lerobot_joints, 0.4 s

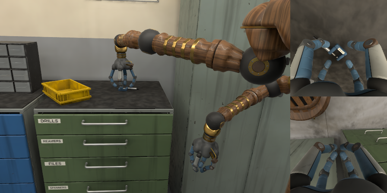R joints -15 68 -109 99 54 -74 78, 336 299 680, 12 12 -99, 70 70 17, 20, tips 0 -20 179, 20 0 179, 0 20 179, -19 0 179. L joints 51 97 -107 37 111 -85 -26, 789 699 990, 1 -5 -100, -98 17 -2, 85, tips 0 52 179, 52 0 179, 0 -52 179, -52 0 178. Torso joints 275. Camera -518 647 1344, 95 -7 -31, -6 -100 3
{"right_j1.pos": -14.6, "right_j2.pos": 68.0, "right_j3.pos": -108.6, "right_j4.pos": 99.2, "right_j5.pos": 54.4, "right_j6.pos": -74.4, "right_j7.pos": 78.2, "right_grip.pos": 10, "right_thumb_x.pos": 0.0, "right_thumb_y.pos": -20.1, "right_thumb_z.pos": 179.0, "right_index_x.pos": 19.6, "right_index_y.pos": -0.1, "right_index_z.pos": 179.0, "right_middle_x.pos": -0.3, "right_middle_y.pos": 19.8, "right_middle_z.pos": 178.9, "right_ring_x.pos": -19.5, "right_ring_y.pos": 0.3, "right_ring_z.pos": 179.0, "left_j1.pos": 50.6, "left_j2.pos": 97.1, "left_j3.pos": -107.1, "left_j4.pos": 36.7, "left_j5.pos": 110.8, "left_j6.pos": -85.5, "left_j7.pos": -25.8, "left_grip.pos": 43, "left_thumb_x.pos": 0.0, "left_thumb_y.pos": 52.3, "left_thumb_z.pos": 178.8, "left_index_x.pos": 52.0, "left_index_y.pos": 0.0, "left_index_z.pos": 178.7, "left_middle_x.pos": -0.2, "left_middle_y.pos": -52.0, "left_middle_z.pos": 178.6, "left_ring_x.pos": -51.6, "left_ring_y.pos": 0.1, "left_ring_z.pos": 178.5, "t1.pos": 274.9}

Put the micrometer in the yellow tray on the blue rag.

{"right_j1.pos": -14.6, "right_j2.pos": 68.1, "right_j3.pos": -108.5, "right_j4.pos": 99.3, "right_j5.pos": 54.4, "right_j6.pos": -74.5, "right_j7.pos": 78.2, "right_grip.pos": 11, "right_thumb_x.pos": 0.0, "right_thumb_y.pos": -20.1, "right_thumb_z.pos": 179.0, "right_index_x.pos": 19.9, "right_index_y.pos": -0.1, "right_index_z.pos": 179.2, "right_middle_x.pos": -0.3, "right_middle_y.pos": 20.0, "right_middle_z.pos": 179.1, "right_ring_x.pos": -19.8, "right_ring_y.pos": 0.2, "right_ring_z.pos": 179.2, "left_j1.pos": 50.4, "left_j2.pos": 96.5, "left_j3.pos": -109.3, "left_j4.pos": 36.8, "left_j5.pos": 112.1, "left_j6.pos": -83.7, "left_j7.pos": -26.0, "left_grip.pos": 43, "left_thumb_x.pos": 0.0, "left_thumb_y.pos": 52.3, "left_thumb_z.pos": 178.8, "left_index_x.pos": 51.8, "left_index_y.pos": 0.0, "left_index_z.pos": 178.6, "left_middle_x.pos": -0.2, "left_middle_y.pos": -51.6, "left_middle_z.pos": 178.5, "left_ring_x.pos": -51.0, "left_ring_y.pos": 0.1, "left_ring_z.pos": 178.4, "t1.pos": 274.2}
